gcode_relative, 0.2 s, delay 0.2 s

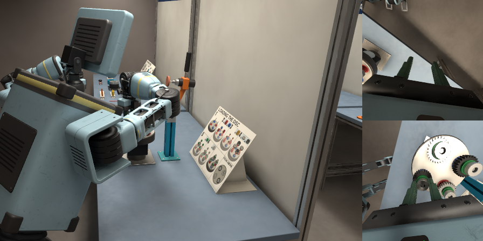R 455 95 212, 0 0 -100, 100 9 0, 29. L 388 425 255, 1 -1 -100, 13 99 -1, 48. Base. Camera -477 -1002 719, 73 61 -32, 65 -75 6

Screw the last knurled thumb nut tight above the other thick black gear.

T1 G91 G1 X0.5 Y0.0 Z-0.1 A-0.3 B0.4 C-22.0 S0.0
